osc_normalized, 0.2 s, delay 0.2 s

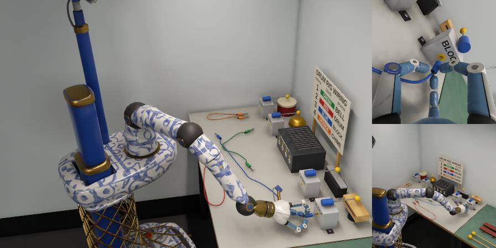R 431 -629 39, 84 -39 -37, -20 -87 45, 23, tips 0 -20 132, 17 10 132, -17 10 132. Base. Camera -485 -1413 1188, 41 75 -53, 86 -51 -6

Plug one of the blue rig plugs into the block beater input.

[0.000, 0.000, 0.000, 0.000, 0.000, 0.000, 0.81, 0.000, 0.015, -0.002, -0.017, -0.011, -0.002, 0.016, -0.011, -0.002, 0.000, 0.000, 0.000]
